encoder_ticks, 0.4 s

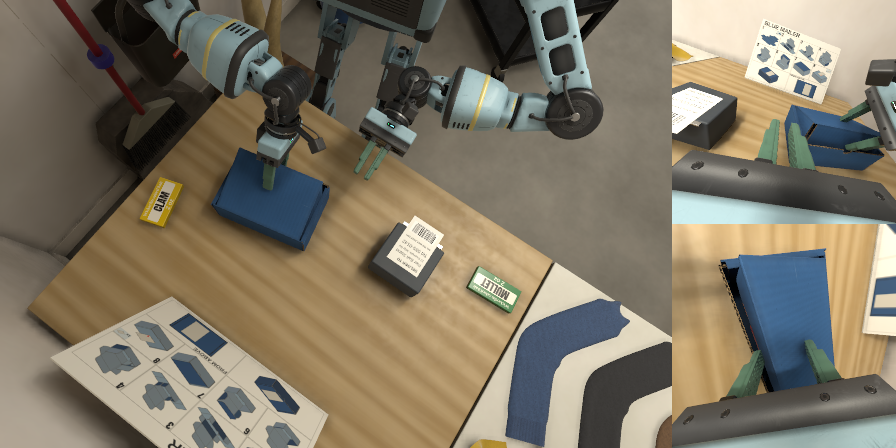R joints 92 16 -96 98 49 -80 -3, 507 -19 903, 44 0 -90, 90 0 44, 57. L joints 60 49 -95 131 -38 -77 101, 436 155 935, 97 -15 -22, -13 -99 8, 14. Torso joints 480. Base. Camera 803 209 1766, -27 -7 -96, -39 92 4
3092,2236,960,3161,2600,1138,2013,57,2735,2607,969,3536,1616,1173,3194,14,480,0,0,2048

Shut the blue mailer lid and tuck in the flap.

3103,2212,1004,3039,2814,1124,1871,56,2735,2606,970,3536,1617,1173,3194,14,480,0,0,2048
